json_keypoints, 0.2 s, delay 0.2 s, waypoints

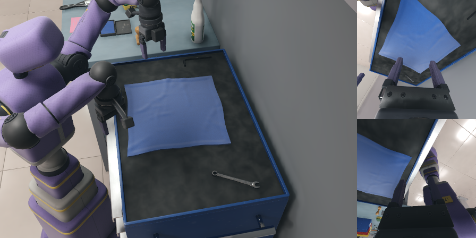R 333 51 160, 0 0 -100, -23 -97 0, 48. L 264 327 204, 7 -5 -100, 32 95 -3, 58. Camera 856 -389 906, -39 55 -74, 83 56 -1
{"right": {"points": [333.0, 51.2, 280.3, 340.8, 83.7, 160.2, 325.4, 17.5, 160.5]}, "left": {"points": [255.8, 333.5, 323.3, 276.4, 363.9, 202.5, 251.2, 290.1, 204.9]}}

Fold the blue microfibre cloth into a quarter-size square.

{"right": {"points": [348.9, 74.7, 222.9, 370.9, 100.8, 102.9, 328.1, 48.0, 102.8]}, "left": {"points": [168.8, 335.8, 238.5, 213.8, 330.5, 120.7, 147.1, 290.1, 122.9]}}
